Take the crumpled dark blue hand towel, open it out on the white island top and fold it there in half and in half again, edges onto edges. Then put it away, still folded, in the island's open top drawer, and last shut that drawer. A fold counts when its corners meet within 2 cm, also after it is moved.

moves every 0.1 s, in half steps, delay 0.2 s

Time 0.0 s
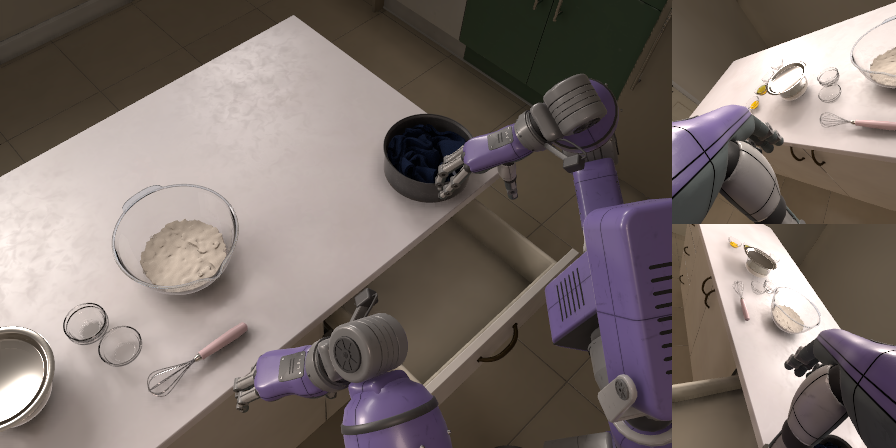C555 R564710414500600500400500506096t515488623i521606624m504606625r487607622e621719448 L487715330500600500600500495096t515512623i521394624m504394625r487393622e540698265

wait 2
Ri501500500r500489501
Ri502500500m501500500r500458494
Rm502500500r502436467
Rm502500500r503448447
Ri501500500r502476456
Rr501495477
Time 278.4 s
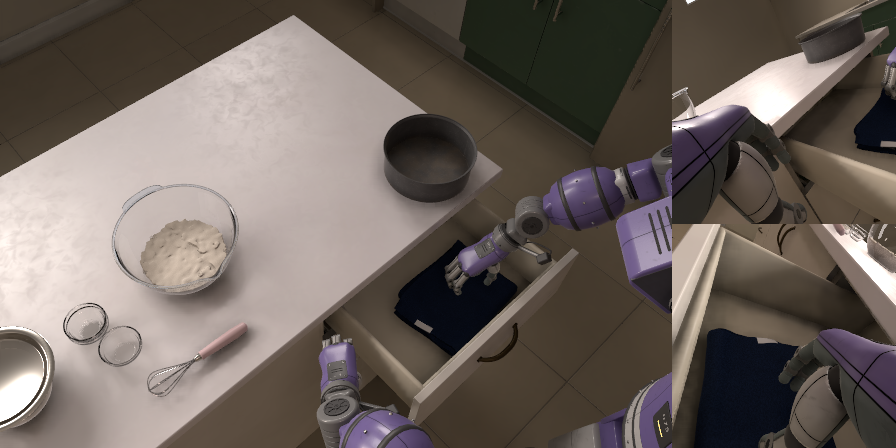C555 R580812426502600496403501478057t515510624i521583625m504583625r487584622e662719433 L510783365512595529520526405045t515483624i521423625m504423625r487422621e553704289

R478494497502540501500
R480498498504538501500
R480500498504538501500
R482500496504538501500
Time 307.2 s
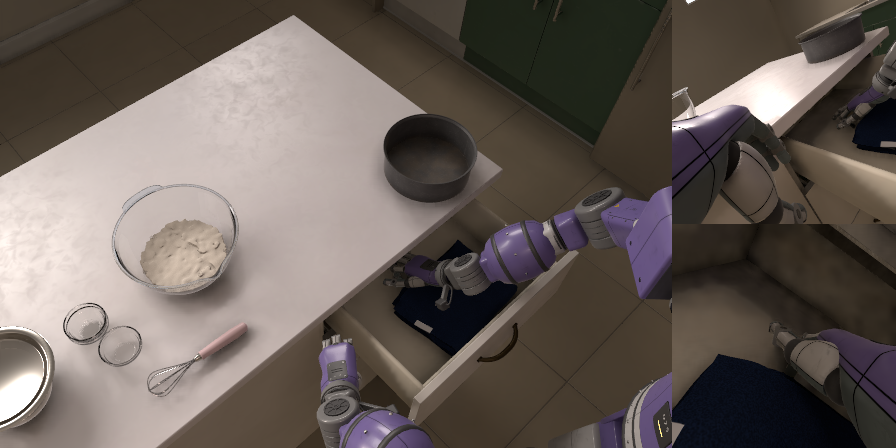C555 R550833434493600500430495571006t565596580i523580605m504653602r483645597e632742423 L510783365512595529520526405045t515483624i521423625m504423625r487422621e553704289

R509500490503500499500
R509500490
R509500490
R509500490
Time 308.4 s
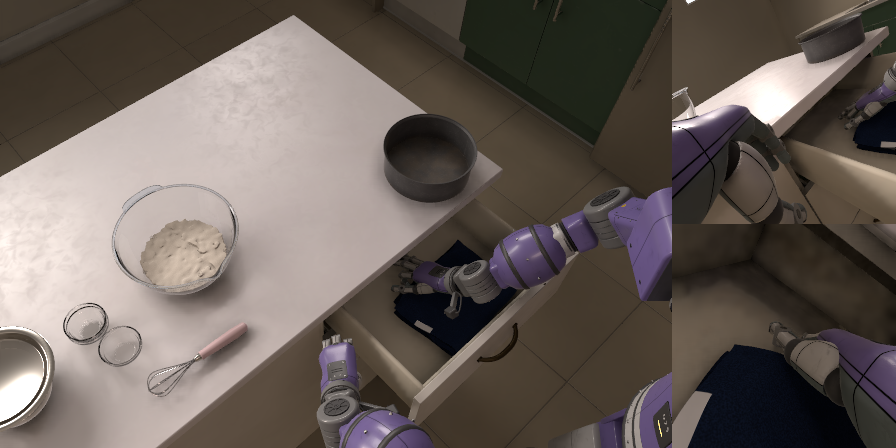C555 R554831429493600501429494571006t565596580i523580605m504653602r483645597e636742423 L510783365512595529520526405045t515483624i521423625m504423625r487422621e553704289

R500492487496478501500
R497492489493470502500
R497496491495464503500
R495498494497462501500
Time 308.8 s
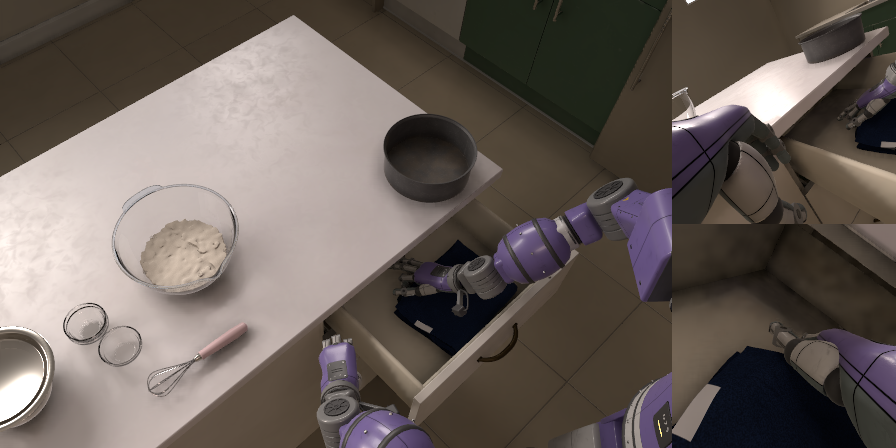C555 R555830427492600497421496561006t565596580i523580605m504653602r483645597e637739426 L510783365512595529520526405045t515483624i521423625m504423625r487422621e553704289

R495498496498460499500
R494498498498460499500
R494500498500462500500
R494500498500462500500
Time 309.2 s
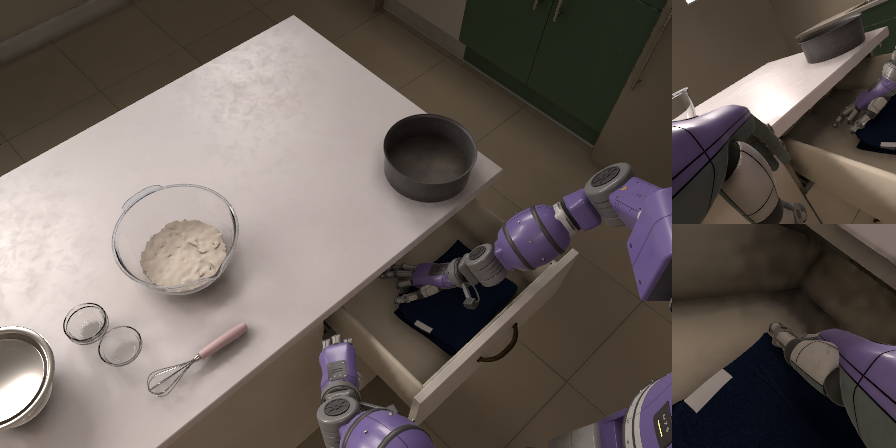C555 R554829425493600493407496538006t565596580i523580605m504653602r483645597e636734430 L510783365512595529520526405045t515483624i521423625m504423625r487422621e553704289

R497500497500462500500
R499500496498460499500
R502500494498462499500
R501498496498462499500
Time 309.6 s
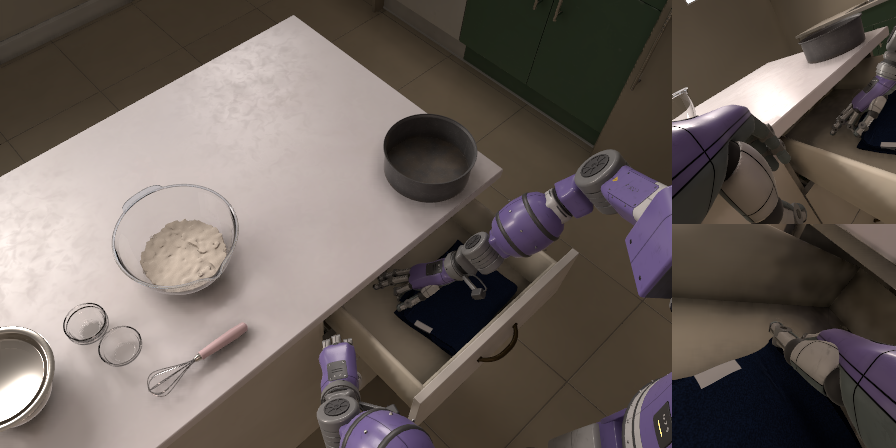C555 R553829425495600492401496511006t565596580i523580605m504653602r483645597e630729434 L510783365512595529520526405045t515483624i521423625m504423625r487422621e553704289

R504500495498462499500
R503500497498464499500
R505500497498476499500
hold
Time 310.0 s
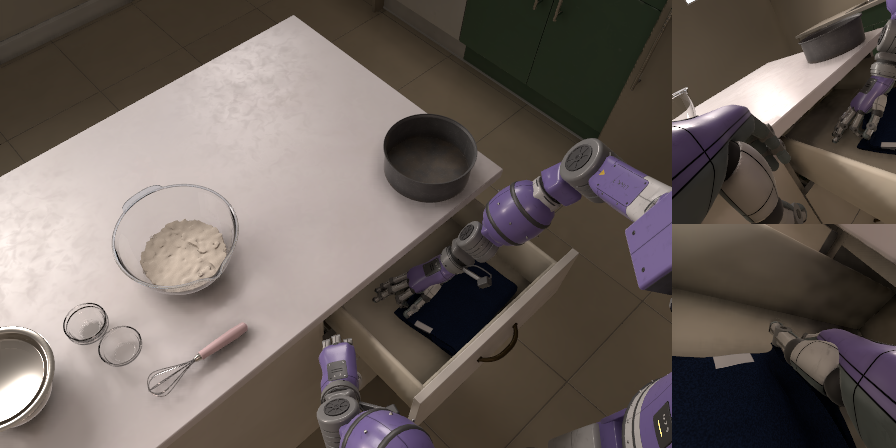C555 R554829423498599490402496483006t565596580i523580605m504653602r483645597e623723437 L510783365512595529520526405045t515483624i521423625m504423625r487422621e553704289

hold
hold
R498500499
hold
hold
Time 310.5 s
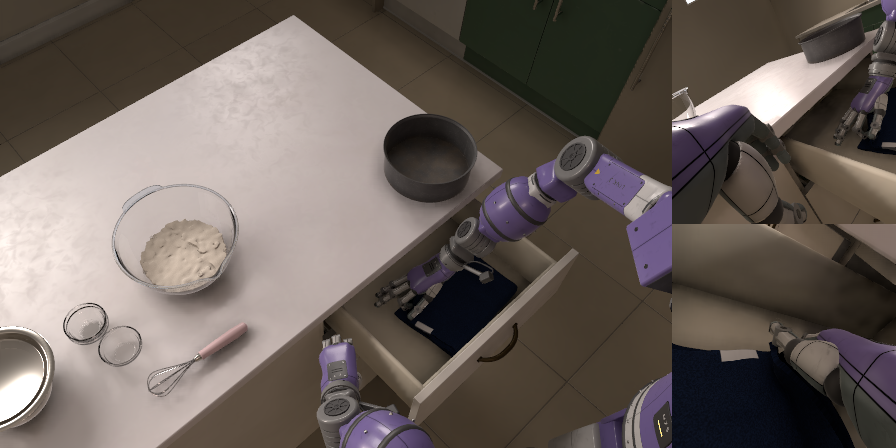C555 R554829423499599489403496476006t565596580i523580605m504653602r483645597e620722437 L510783365512595529520526405045t515483624i521423625m504423625r487422621e553704289

hold
R500500500500502500500
R497500501500516500500
R496500501500530500500
R497502501500536500500
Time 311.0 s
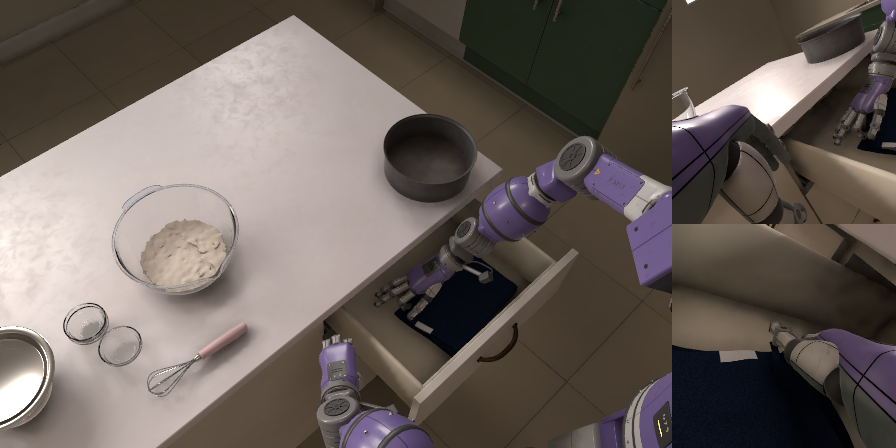C555 R554829423499599489403496477006t565596580i523580605m504653602r483645597e620722437 L510783365512595529520526405045t515483624i521423625m504423625r487422621e553704289

R497502501500538500500
R496500501500540500500
R496500501500538500500e535530484
R496500499502538501500
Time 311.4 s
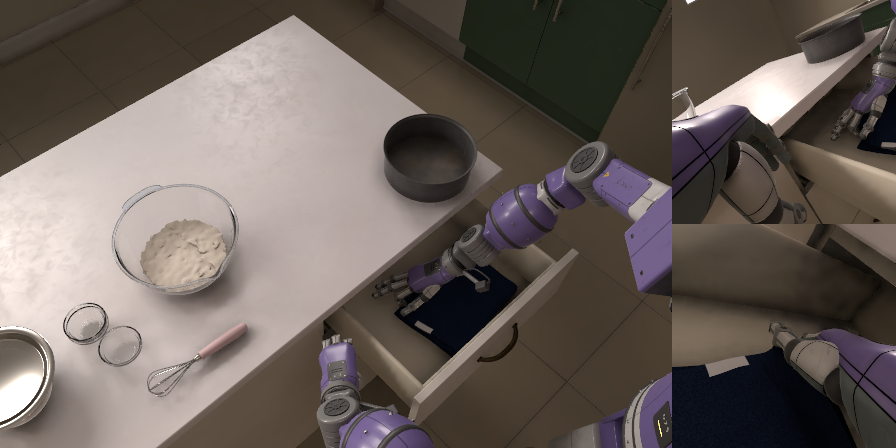C555 R553829424497599489400497500006t565596580i523580605m504653602r483645597e626726436 L510783365512595529520526405045t515483624i521423625m504423625r487422621e553704289

R495502496502540501500
R495500494500538500500
R495502494500538500500e514528475
R495500494502538501500
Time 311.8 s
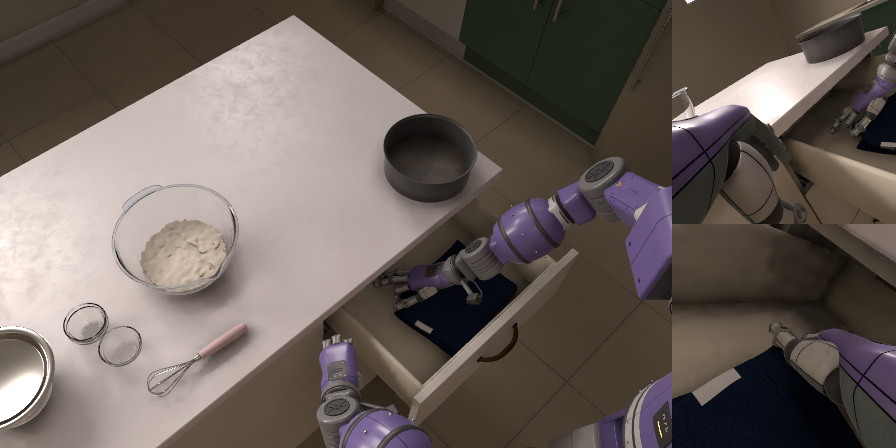C555 R552829423494599491404497529006t565596580i523580605m504653602r483645597e633733431 L510783365512595529519526405045t515483624i521423625m504423625r487422621e553704289

R495500494502536501500
R497502495500522500500
R499502497500508500500
hold
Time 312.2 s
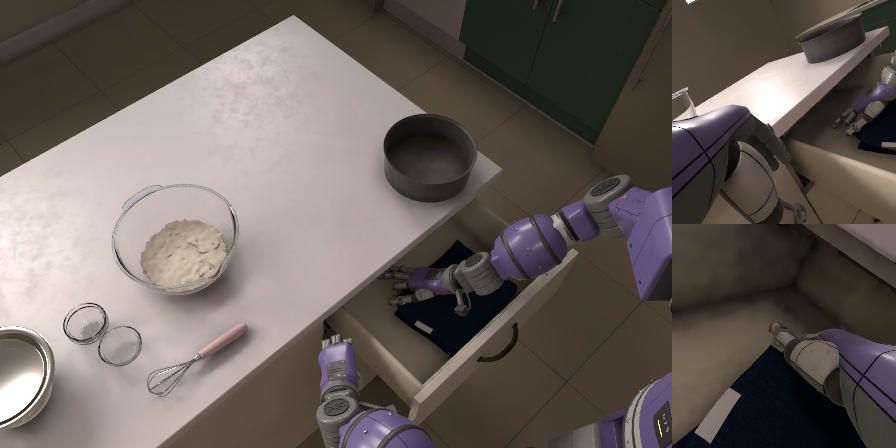C555 R551829422492599493415497553006t565596580i523580605m504653602r483645597e636738426 L510783365512595529520526405045t515483624i521423625m504423625r487422621e553704289

R500500500
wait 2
R497500497500504500500
R492498491500508500500
R489498488498510499500
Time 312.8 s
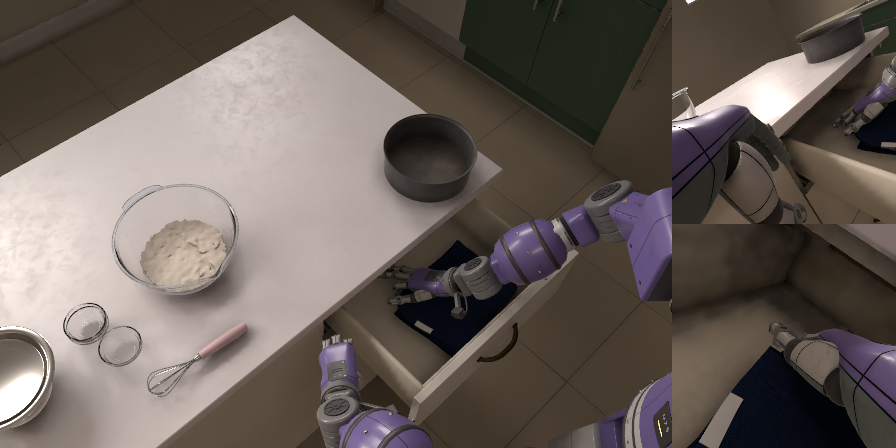C555 R551829422491599493417497556006t565596580i523580605m504653602r483645597e636740425 L510783365512595529520526405045t515483624i521423625m504423625r487422621e553704289

R490498491498510499500
R490500491501510498500
R489500488501510498500
R489500488500510500500
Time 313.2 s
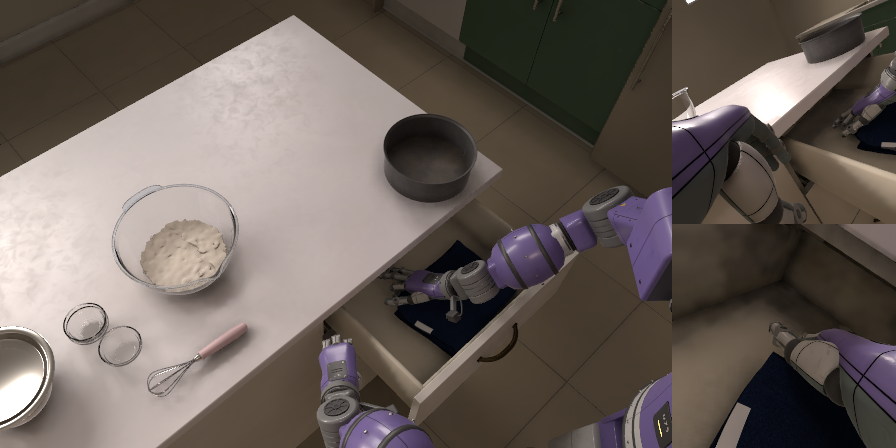C555 R549829421491599493421497561006t565596580i523580605m504653602r483645597e635742423 L510783365512595529520526405045t515483624i521423625m504423625r487422621e553704289

R488500490498510499500
R490500493501508498500
R488500490501508498500
R490502491501508498500
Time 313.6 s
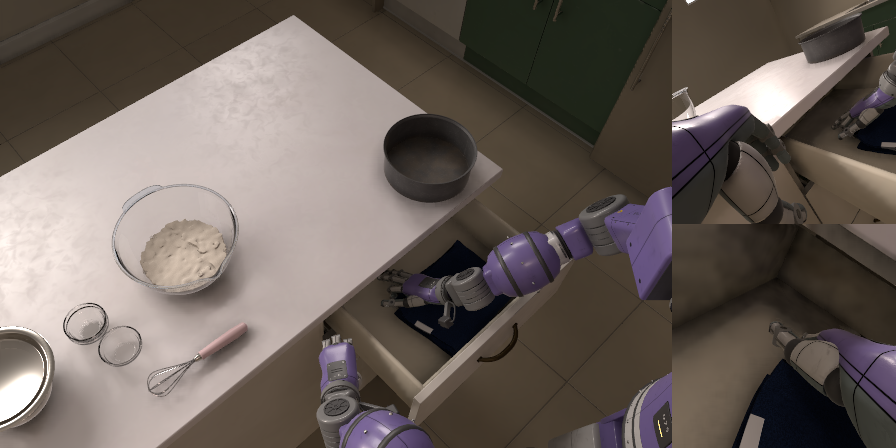C555 R547829418492599494426498567006t565596580i523580605m504653602r483645597e634744420 L510783365512595529520526405045t515483624i521423625m504423625r487422621e553704289

R488502492502508501500
R488502492502506501500
R488502492500506500500
R488502492501506498500
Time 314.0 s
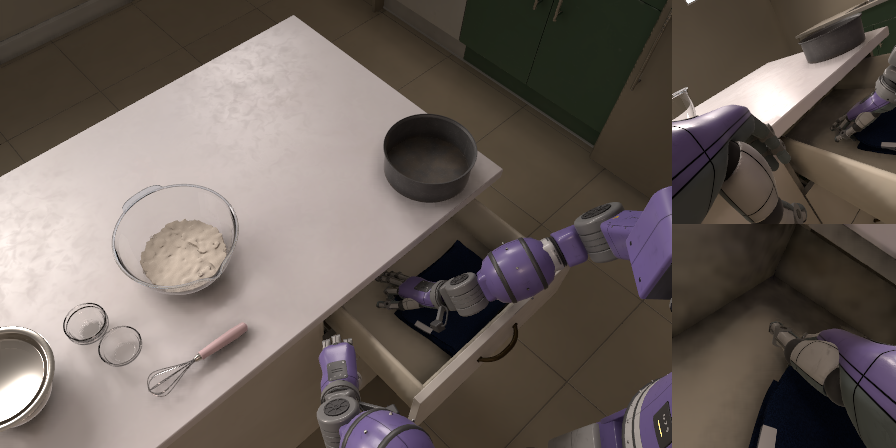C555 R545829417492600495430498571006t565596580i523580605m504653602r483645597e631747417 L510783365512595529520526405045t515483624i521423625m504423625r487422621e553704289

R485504493501506498500
R482502496503504499500
R478502497503502499500
R479502506503504499500
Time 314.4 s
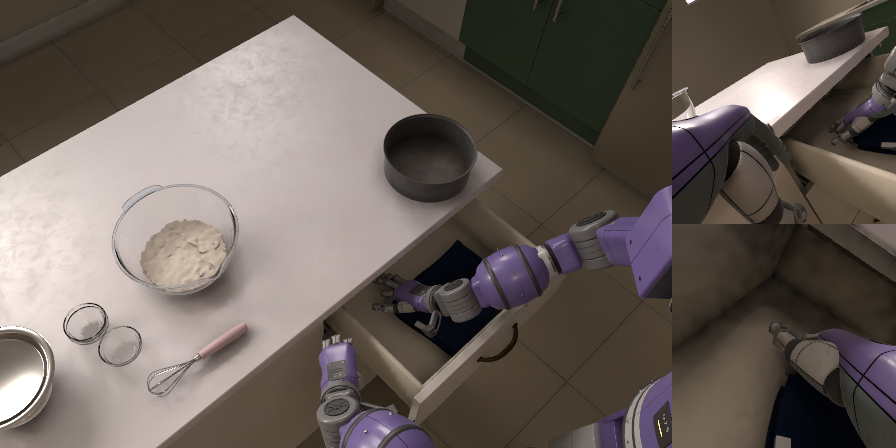C555 R542830415493600496433498574006t565596580i523580605m504653602r483645597e629749414 L510783365512595529520526405045t515483624i521423625m504423625r487422621e553704289

R480500517503506499500
R488500530501510496500
R496498539501516496500
R511496543501526496500
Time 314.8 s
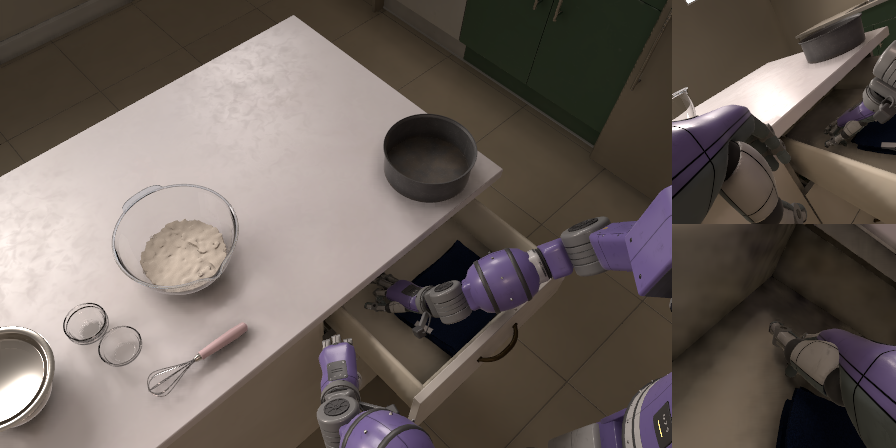C555 R538830416494600497435498576006t565596580i523580605m504653602r483645597e624750412 L510783365512595529520526405045t515483624i521423625m504423625r487422621e553704289

R523494541501534498500e501498504
R535496541501536496500
R542496540501536496500
R543496537499536496500
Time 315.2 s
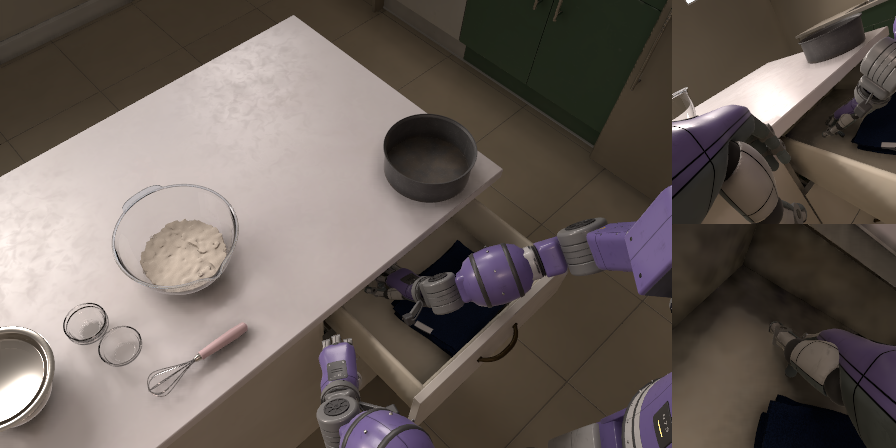C555 R540830424496600498449499586006t565596580i523580605m504653602r483645597e623750412 L510783365512595529520526405045t515483624i521423625m504423625r487422621e553704289

R544498533499536496500
R543498530501536496500
R543498530501534496500
R527498521501520496500
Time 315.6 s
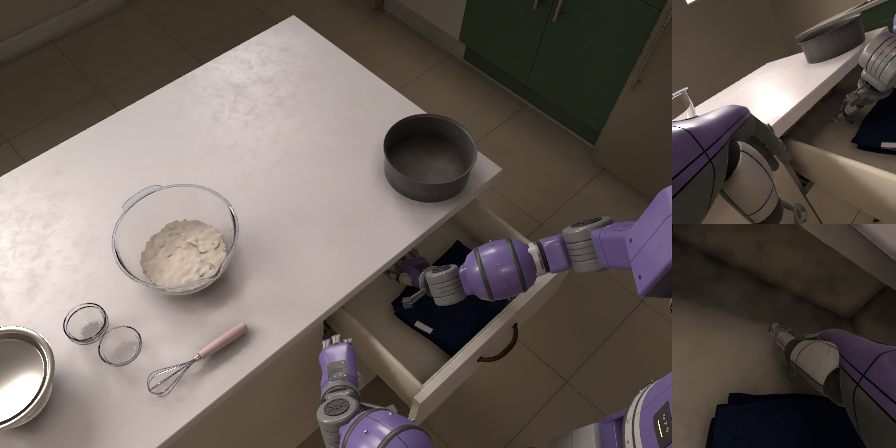C555 R548829432498600499473500596006t565596580i523580605m504653602r483645597e626750413 L510783365512595529519526405045t515483624i521423625m504423625r487422621e553704289

R510498507501508498500
R502500501
hold
R498500499500496500500
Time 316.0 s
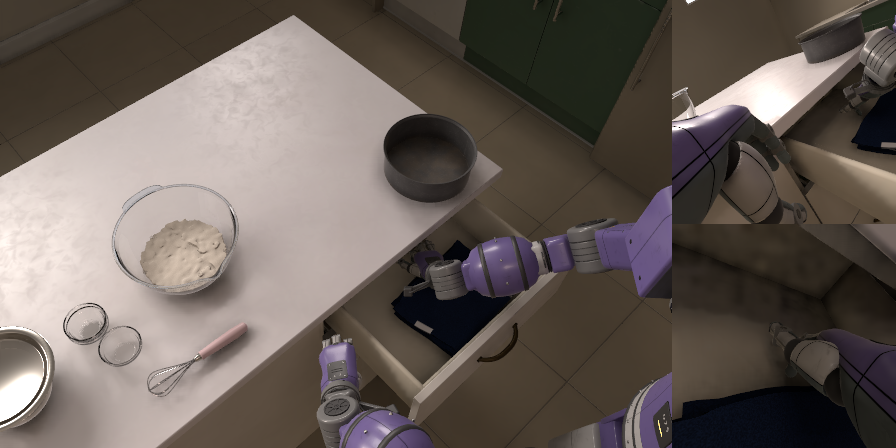C555 R554828437500600500488500599006t565596580i523580605m504653602r483645597e627750412 L510783365512595529520526405045t515483624i521423625m504423625r487422621e553704289

R486502491500484500500
R473504485499470502500
R466504481499462504500
R469504480498462506500
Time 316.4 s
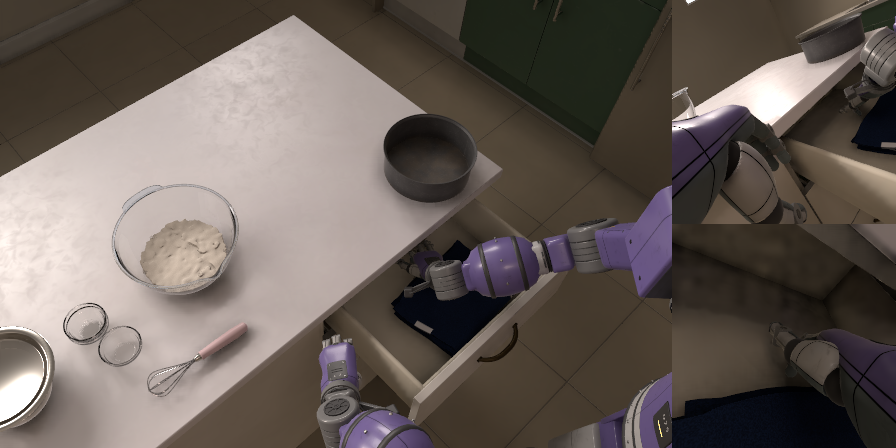C555 R554829436500600500484500599006t565596580i523580605m504653602r483645597e627750413 L510783365512595529520526405045t515483624i521423625m504423625r487422621e553704289

R470506476499460504500
R474508477501460503500
R476508476501460503500e498490514
R483508476501464503500e498490514
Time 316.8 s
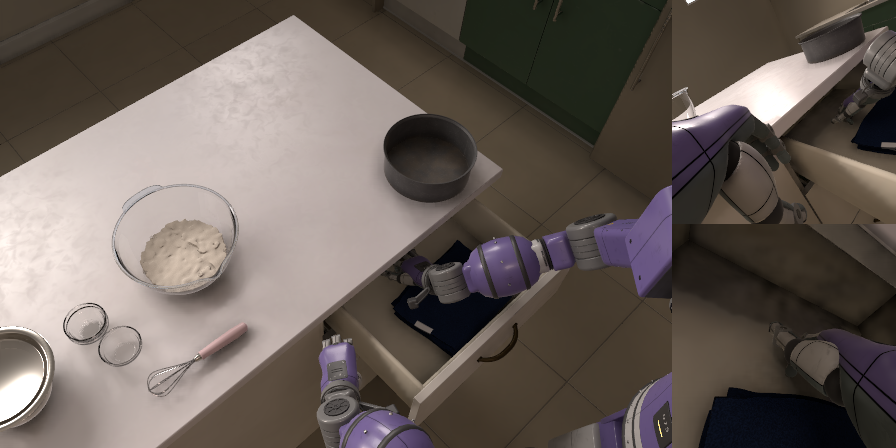C555 R547830432498600499458500591006t565596580i523580605m504653602r483645597e627749414 L510783365512595529520526405045t515483624i521423625m504423625r487422621e553704289

R489508476501472503500
R492508479501482503500
R497506482500492500500
R500504485
